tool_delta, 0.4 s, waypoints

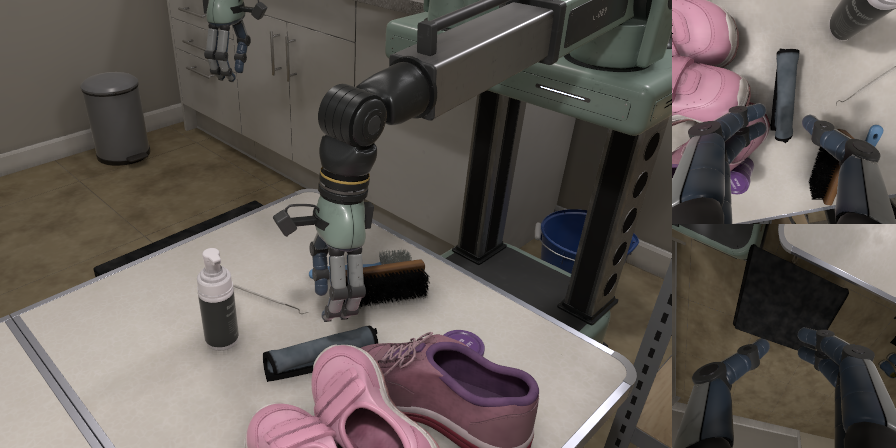R -199 385 1163, 0 100 0, -39 0 -92, 31, tips 0 -25 145, 12 23 146, -12 23 146. L -9 511 628, -11 99 -10, -35 5 93, 40, tips 0 29 145, 12 -28 146, -12 -28 146. Camera 615, 0 54 84, 100 0 0

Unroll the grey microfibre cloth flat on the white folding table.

R500500500500500500501t500500500i500500500m500500500 L499503581500500498501t500500500i500500500m500500500
